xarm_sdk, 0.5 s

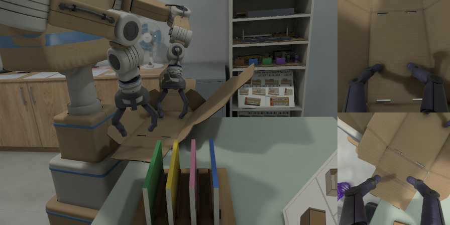R 318 -181 859, -13 30 -94, 85 52 5, 60, tips 0 -38 146, 0 38 147. L 334 60 818, 3 -48 -88, -100 -6 -1, 59, tips 0 39 146, 0 -37 146. Base. Camera 683 -842 1169, -35 88 -33, 94 34 -7
right.set_servo_cartesian([318.2, -181.3, 858.9, 177.2, -19.1, 122.3])
right.set_gripper_position(403)
right.move_thumb(0.0, -38.4, 146.0)
right.move_index(0.0, 38.0, 146.7)
left.set_servo_cartesian([334.5, 60.4, 818.5, -179.7, -28.7, -86.7])
left.set_gripper_position(400)
left.move_thumb(0.0, 39.0, 145.9)
left.move_index(0.0, -37.0, 146.4)
base.move(0.0, 0.0, 0.0)

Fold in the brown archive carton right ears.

right.set_servo_cartesian([267.0, -211.2, 844.4, 179.5, -33.1, 86.4])
right.set_gripper_position(404)
right.move_thumb(0.0, -39.0, 145.7)
right.move_index(0.0, 37.9, 146.1)
left.set_servo_cartesian([334.4, 61.2, 806.9, -179.8, -28.2, -86.7])
left.set_gripper_position(428)
left.move_thumb(0.0, 34.0, 145.9)
left.move_index(0.0, -46.0, 148.4)
base.move(-0.1, 0.0, 0.0)
